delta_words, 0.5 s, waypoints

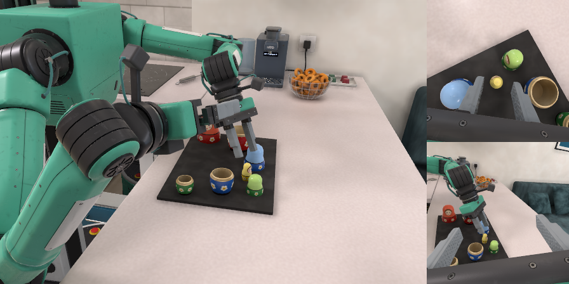R -14 206 526, 54 14 83, 82 -31 -48, 110. L 89 396 754, 32 88 -36, -74 0 -67, 42. Camera 1336, 1 45 89, 100 -2 0

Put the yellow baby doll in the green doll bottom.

R right 0 tipaway 0 L right 6 down 31 near 7
